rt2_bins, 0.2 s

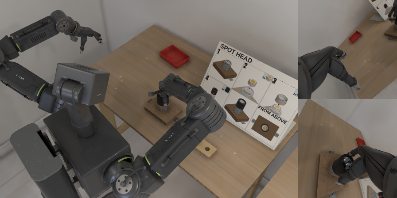R 462 116 105, 0 -1 -100, 50 86 -1, 74, tips 13 -4 105, 20 82 106, 6 83 105, -9 34 55, -18 33 48. L 329 462 247, 0 0 -100, -100 0 0, 81, tips 13 10 103, 18 -89 104, 3 -90 105, -11 -90 102, -24 -88 86. Base. Camera -114 -587 1156, 37 53 -76, 78 -62 -5

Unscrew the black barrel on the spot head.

0 128 128 128 128 127 76 24 128 128 128 128 128 128 128 128 128 128 128 128 128 128 128 128 128 128 128 128 128 0 128 128 128 128 128 128 128 128 128 128 128 128 128 128 128 128 128 128
